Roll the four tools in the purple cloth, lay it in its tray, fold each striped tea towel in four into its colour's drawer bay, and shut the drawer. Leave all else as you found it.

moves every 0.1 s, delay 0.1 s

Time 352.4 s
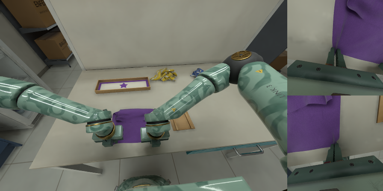C548 R511628286500600500600500509002e570540313 L464627287500600500599500510007e400538291 E494549

L502503500
L502503500
L502503500
L502503500
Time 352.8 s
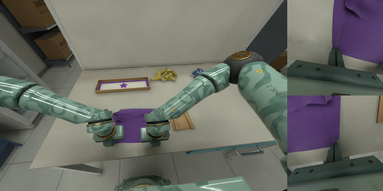C548 R511628286500600500600500509002e570540313 L465627287500600500599500510002e401539291 E494549

hold
hold
L500502500
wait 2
R500498500 L501498501
R500493502 L501493502
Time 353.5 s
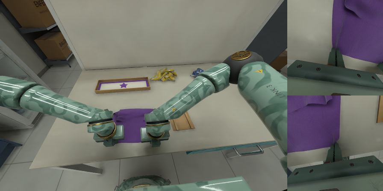C548 R511627286500600500600500509002e570540313 L465627287500600500599500510002e401539291 E494549

R500486504 L500488504
R499482506 L500484505
R499480507 L500482505499500500500
R499479509 L501482506
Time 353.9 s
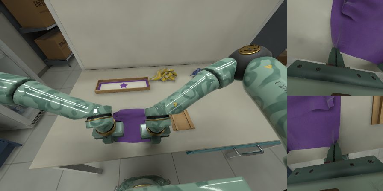C548 R510621288499600500600501510002e571536312 L465622289501600500599499510002e400535291 E494549

R499479509499500500500 L500482508
R499480510 L499482509
R498479513499500500500 L499482511499500500500
R498478516 L499481513
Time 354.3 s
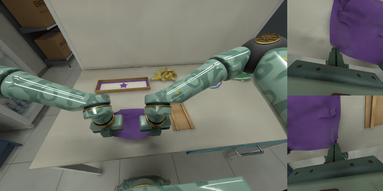C548 R510613293499600499600501510002e573530311 L465614292501600499599500510002e399530290 E494549

R498478517499500500500 L499482514498500500500
R498480517499500499500 L499483515
R498483517498500499500 L499485516499500500500
R498486518 L498488516499500500500
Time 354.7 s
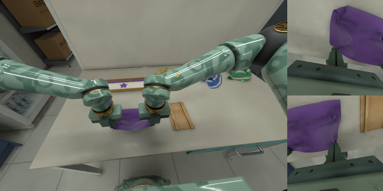C548 R509604300500600497600500510002e576524310 L465607299501600497599500510002e398525288 E494549

R499489518499500500500 L498491515498500500500
R499491519499500500500 L498492516
R498492519498500500500 L499493517499500500500
R498492519 L498494517498500500500
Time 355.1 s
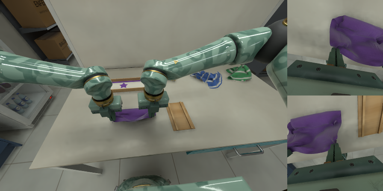C548 R508599308500600495600500510002e576521309 L464603306501600495599500510002e399523288 E494549

R498493519499500500500 L498495516
R498494520499500500500 L498496516499500500500
R499496519498500500500 L499497517499500500500
R499497519 L499498517498500500500
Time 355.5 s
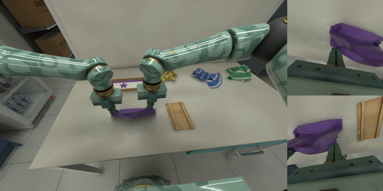C548 R507596318500600492600501510002e575520309 L463601314501600492599500510002e401522289 E494549

R499500519499500500500 L499499516
R498502518499500500500 L498501515499500499500
R498503518498501500500 L498503515498500499500
R498504519 L498503515
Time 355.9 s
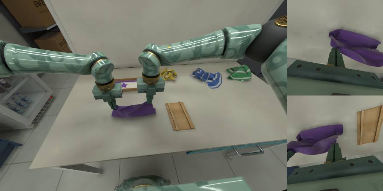C548 R507597325500599490600501510002e573521310 L462601320502599489599499510002e402523290 E494549

R499505518499500500500 L499504514499500500500
R499506517499500499500 L499505513499500500500
R498507517499500499500 L499506512499500500500
R498507516499500500500 L499506512499500500500
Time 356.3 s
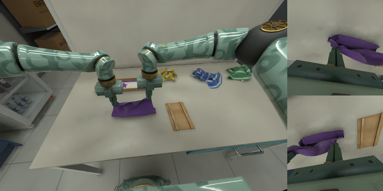C548 R506600333501599487600500509002e568524311 L462603327502599487600499510002e406525293 E494549

R498508515499500500500 L498506512498500500500
R498509513498500500500 L498507512498500500500
R498509513 L498508511
R498510512499500500500 L498509511499500500500
